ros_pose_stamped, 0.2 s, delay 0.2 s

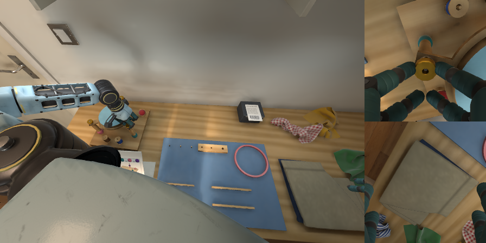R 378 -439 282, 0 0 -100, 50 87 0, 112, tips 19 -66 131, 19 66 131, -19 66 131, -19 -66 131. L 308 434 148, 9 1 -100, -9 100 0, 18, tips 19 17 131, 19 -17 131, -19 -8 129, -19 9 129. Base. Head 29 57. Camera 113 34 719, 47 26 -84, 48 -88 0
right_pose: {position: {x: 0.3778, y: -0.4393, z: 0.2824}, orientation: {x: 0.257, y: 0.966, z: 0.002, w: 0.001}}
right_gripper: {position: 0.1117}
right_thumb: {thumb_x: 0.0186, thumb_y: -0.0659, thumb_z: 0.1311}
right_index: {index_x: 0.0186, index_y: 0.0657, index_z: 0.1312}
right_middle: {middle_x: -0.0186, middle_y: 0.0657, middle_z: 0.1312}
right_ring: {ring_x: -0.0186, ring_y: -0.0657, ring_z: 0.1312}
left_pose: {position: {x: 0.3076, y: 0.4339, z: 0.1482}, orientation: {x: -0.045, y: 0.998, z: 0.003, w: 0.043}}
left_gripper: {position: 0.0177}
left_thumb: {thumb_x: 0.0189, thumb_y: 0.0168, thumb_z: 0.1307}
left_index: {index_x: 0.0186, index_y: -0.0170, index_z: 0.1306}
left_middle: {middle_x: -0.0186, middle_y: -0.0084, middle_z: 0.1287}
left_ring: {ring_x: -0.0186, ring_y: 0.0089, ring_z: 0.1287}
base: {forward: 0.0000, left: 0.0000, turn_left: 0.000}
head: {pan: 0.500, tilt: 1.000}

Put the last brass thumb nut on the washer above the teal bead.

right_pose: {position: {x: 0.3779, y: -0.4396, z: 0.2823}, orientation: {x: 0.257, y: 0.966, z: 0.002, w: 0.002}}
left_pose: {position: {x: 0.3071, y: 0.4288, z: 0.1463}, orientation: {x: 0.102, y: 0.994, z: -0.004, w: 0.042}}
left_gripper: {position: 0.0027}
left_thumb: {thumb_x: 0.0189, thumb_y: 0.0114, thumb_z: 0.1290}
left_index: {index_x: 0.0186, index_y: -0.0092, index_z: 0.1282}
left_middle: {middle_x: -0.0186, middle_y: -0.0083, middle_z: 0.1287}
left_ring: {ring_x: -0.0186, ring_y: 0.0088, ring_z: 0.1287}
base: {forward: 0.0000, left: -0.0001, turn_left: 0.000}
head: {pan: 0.499, tilt: 0.998}
